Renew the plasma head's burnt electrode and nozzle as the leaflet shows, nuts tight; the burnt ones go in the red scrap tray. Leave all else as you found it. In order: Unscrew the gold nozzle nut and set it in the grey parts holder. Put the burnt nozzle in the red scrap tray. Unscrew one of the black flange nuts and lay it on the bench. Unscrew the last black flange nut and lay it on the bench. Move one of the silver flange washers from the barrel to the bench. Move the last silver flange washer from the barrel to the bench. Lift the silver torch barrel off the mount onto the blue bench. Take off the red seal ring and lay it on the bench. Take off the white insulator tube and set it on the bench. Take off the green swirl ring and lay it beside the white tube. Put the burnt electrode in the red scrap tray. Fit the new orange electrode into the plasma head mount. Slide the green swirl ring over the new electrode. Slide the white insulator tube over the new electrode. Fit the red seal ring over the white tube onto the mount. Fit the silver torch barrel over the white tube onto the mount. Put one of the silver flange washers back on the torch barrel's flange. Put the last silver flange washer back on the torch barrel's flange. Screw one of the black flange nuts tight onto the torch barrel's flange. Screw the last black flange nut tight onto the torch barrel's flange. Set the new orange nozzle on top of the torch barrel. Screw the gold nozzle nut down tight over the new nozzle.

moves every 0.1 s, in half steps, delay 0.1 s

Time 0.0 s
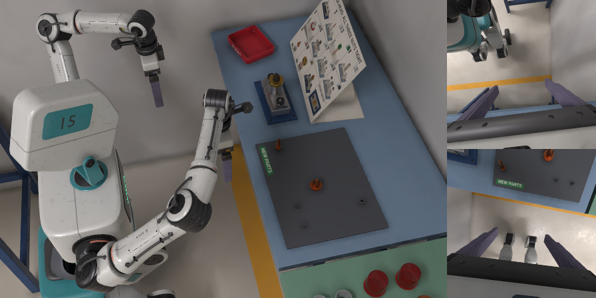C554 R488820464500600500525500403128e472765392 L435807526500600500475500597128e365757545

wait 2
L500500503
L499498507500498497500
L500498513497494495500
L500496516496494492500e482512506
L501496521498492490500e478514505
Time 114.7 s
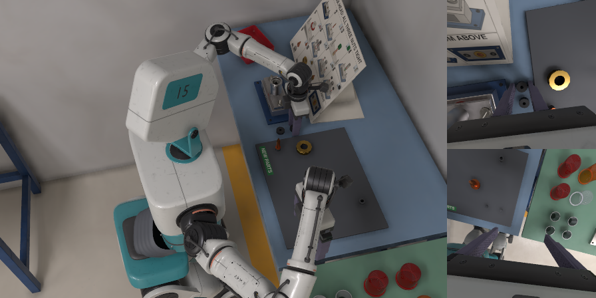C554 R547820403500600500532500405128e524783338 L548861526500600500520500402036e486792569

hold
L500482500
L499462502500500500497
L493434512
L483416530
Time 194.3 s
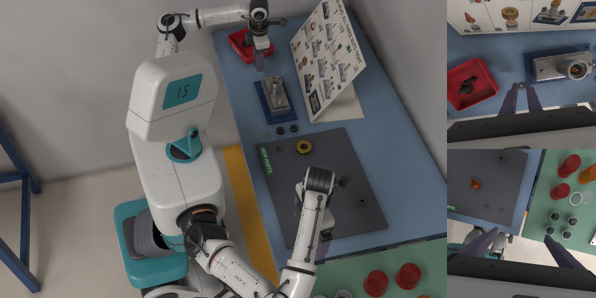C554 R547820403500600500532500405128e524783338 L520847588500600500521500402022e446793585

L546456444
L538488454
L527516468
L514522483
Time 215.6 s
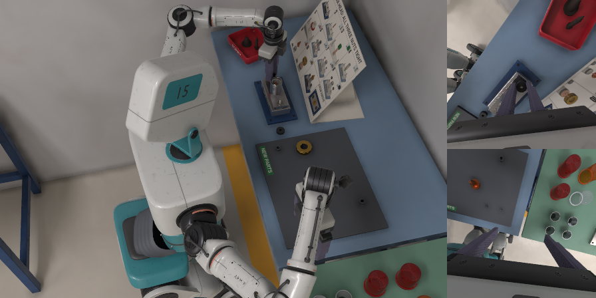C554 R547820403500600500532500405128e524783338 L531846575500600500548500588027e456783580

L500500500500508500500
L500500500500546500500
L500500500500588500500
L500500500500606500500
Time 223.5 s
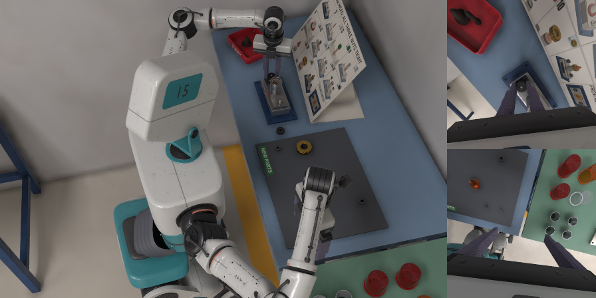C554 R547820403500600500532500405128e524783338 L531846575500600500594500465027e456787581

L500500500500610500500
L500500500500610500500
L500500500500610500500
L500500500500610500500e503500500
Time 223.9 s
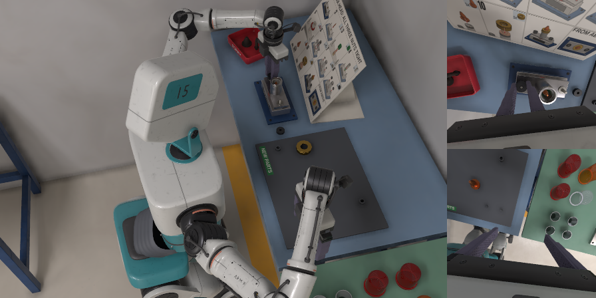C554 R547820403500600500532500405128e524783338 L531846575500600500537500407027e457788582

L500500500500610500500
L500500500500610500500
L500500500500610500500
L500500500500610500500
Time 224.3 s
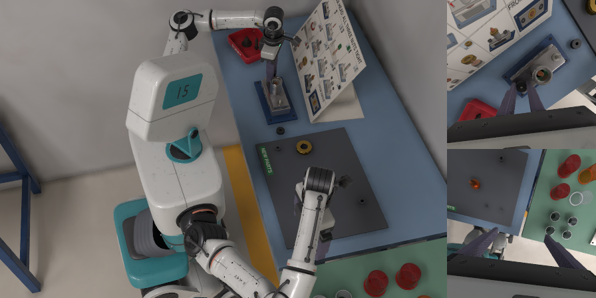C554 R547820403500600500532500405128e524783338 L531846575500600500456500410027e457789582

L500500500500610500500e500502500
L500500500500610500500
L500500500500610500500
L500500500500610500500
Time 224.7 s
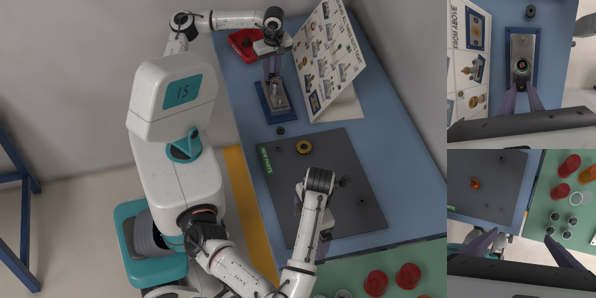C554 R547820403500600500532500405128e524783338 L531846575500600500407500462027e457790582

L500500500500610500500e499504502
L500500500500608500500
L500500500500608500500
L500500500500610500500e500502500
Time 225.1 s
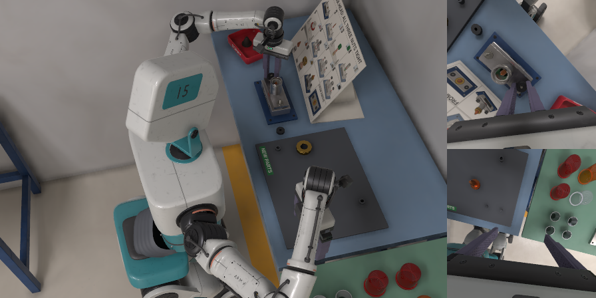C554 R547820403500600500532500405128e524783338 L531846575500600500414500552027e457792582

L500500500500604500500
L502500501500572500500
L500500500500536500510
L500500500500514500509
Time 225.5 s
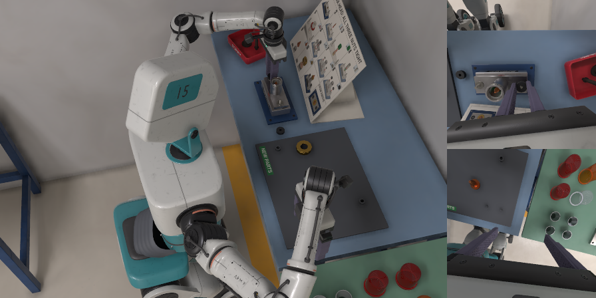C554 R547820403500600500532500405128e524783338 L531846575500600500469500595027e457792583

hold
hold
hold
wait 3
L500500500500454500500
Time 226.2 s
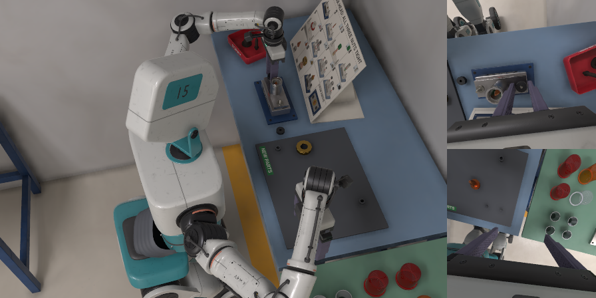C554 R547820403500600500532500405128e524783338 L531846575500600500475500597036e457793583

L500500500500408500500e498492499
L500500500500392500500
L500498500500390500500
L500500500500390500500
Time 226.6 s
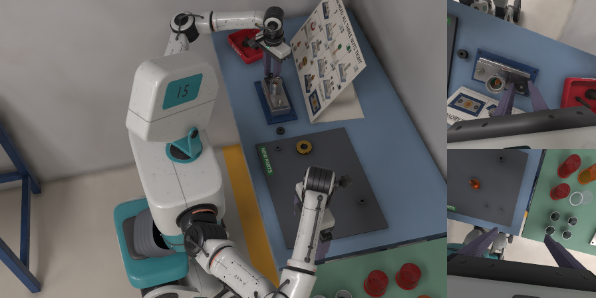C554 R547820403500600500532500405128e524783338 L531846575500600500436500577036e457792582

L500500500500390500500e498492499
L500500500500390500500
L500500500500390500500
L500500500500390500500
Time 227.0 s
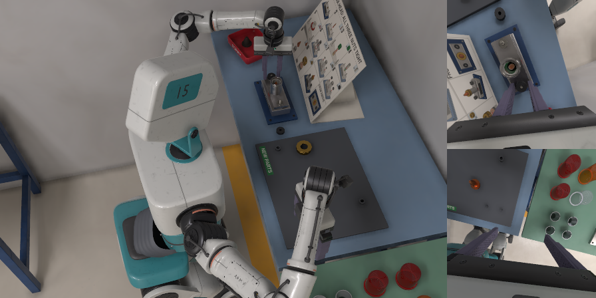C554 R547820403500600500532500405128e524783338 L531846575500600500400500494036e457790582

L500500500500390500500e497490497
L500500500501390498500
L502500501501390498500
L500500500500392500500
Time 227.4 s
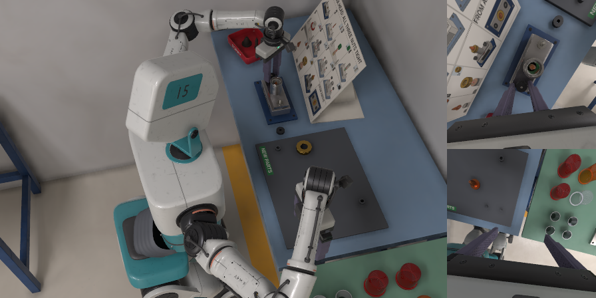C554 R547820403500600500532500405128e524783338 L531846575500600500438500422036e457789582

L500500500500390500500
L500500500500390500500e497490497
L500500500500390500500
L500498500500390500500
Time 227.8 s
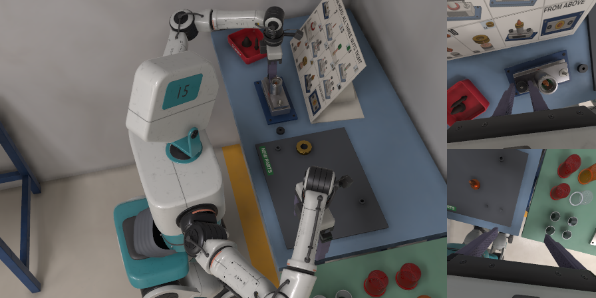C554 R547820403500600500532500405128e524783338 L531846575500600500506500400036e457788582

L500500500500390500500
L500500500500392500500e498494499
L500500500500392500500
L500500500500390500500
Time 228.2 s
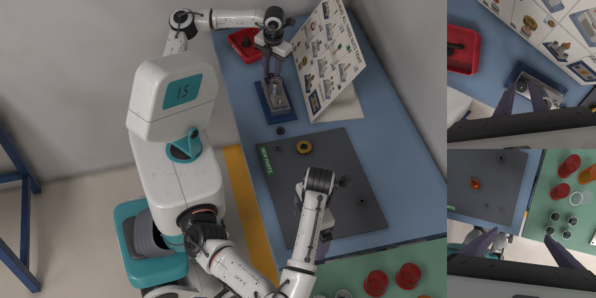C554 R547820403500600500532500405128e524783338 L531846575500600500584500445036e457787581

L500500500500390500500e497488497
L500500500500390500500
L501500498502390501500
L500500500500390500500
